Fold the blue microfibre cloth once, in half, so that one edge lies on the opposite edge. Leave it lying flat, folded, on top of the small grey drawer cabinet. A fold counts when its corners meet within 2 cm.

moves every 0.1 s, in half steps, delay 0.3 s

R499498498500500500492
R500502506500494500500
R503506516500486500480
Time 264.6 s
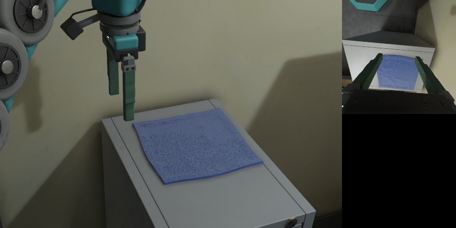C533 R482622445500600500463500593080e454557393

R505514527500480500500
R507518536502474499466
R508522543502468499500
R508528546502464499460
R509534548501464502461
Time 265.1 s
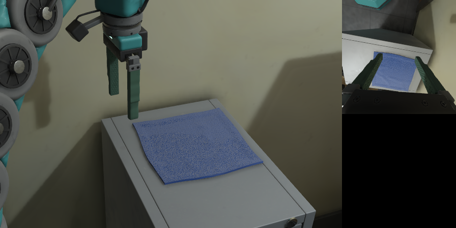C533 R483625450500600499452501588080e455559397

R509534545501466502462
R509538545502466499500
R508538546502464499500
R508538543503466500500
R508540540503470500500
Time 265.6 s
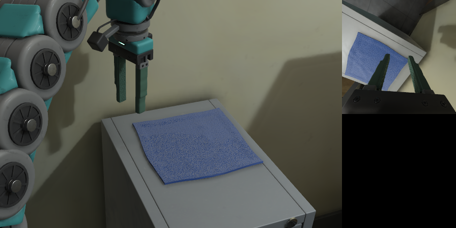C533 R486634463499600499426500568040e461566408

R505534530502476499500
R503524521502482499500
R502512511502490499500
R501504504
hold
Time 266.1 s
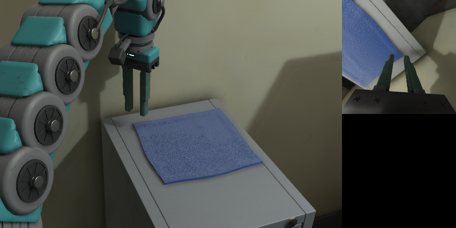C533 R487644474500600500410500544024e464575418

hold
hold
hold
R499496498
R499496498500498500500
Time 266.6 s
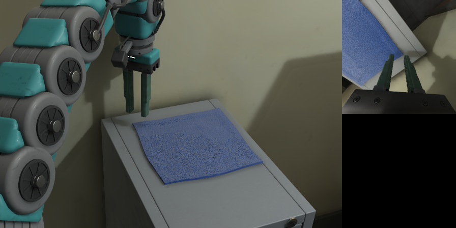C533 R488645476500600500409500542024e465576420

hold
hold
R494518505
R491538511
R494538508
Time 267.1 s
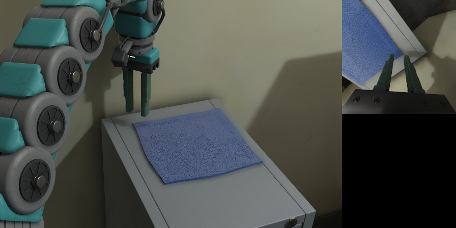C533 R488645476500600500409500541024e465576420

R497526500
R499514498
R499506498
R499502498
hold
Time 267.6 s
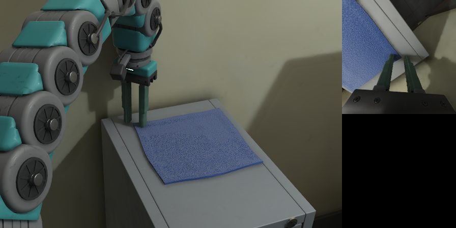C533 R487654477500600500409500541024e464579421

hold
R502500499501500502493
R505500496501500502485
R506500495
R506500495500500500476
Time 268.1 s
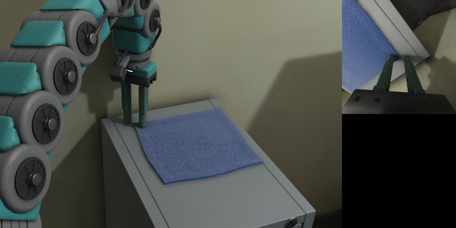C533 R487654477500600500409500541024e463579421

R506500495
R503500495
R502500496
R502500496
hold
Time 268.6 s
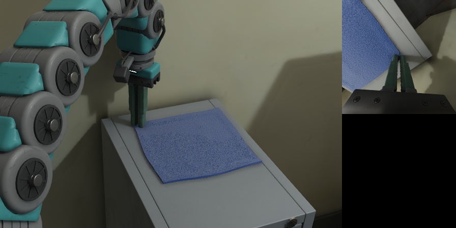C533 R488654477500600500409500541003e464579421

R500498497
hold
R500496497
R502488496501500502500
R506480495504500507500
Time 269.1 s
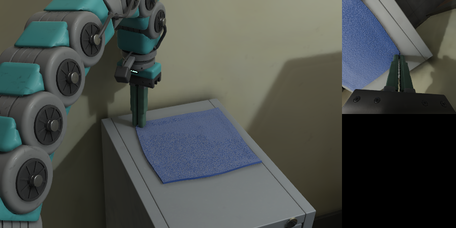C533 R489654477500600500409500541002e465579421

R510474494506500513500
R516470491510500521500
R521470487511500525500
R527474485513500528500
R531482484512500526500
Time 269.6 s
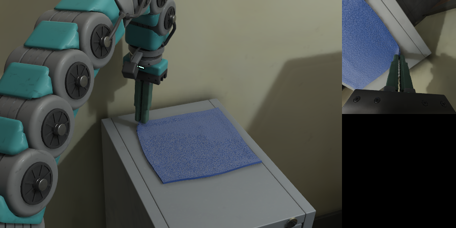C533 R490649476493600504409492541002e469578419

R533488483510500521500
R521494487505500512500
hold
R499496498
hold
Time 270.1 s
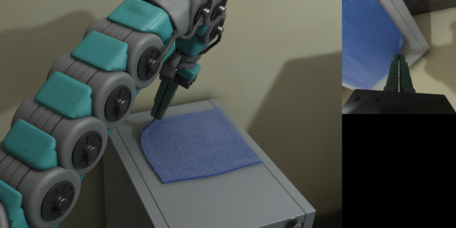C533 R499645472471595513414468539002e488579411

hold
hold
R521498490503500500500
R543498482
R562498474504502499500
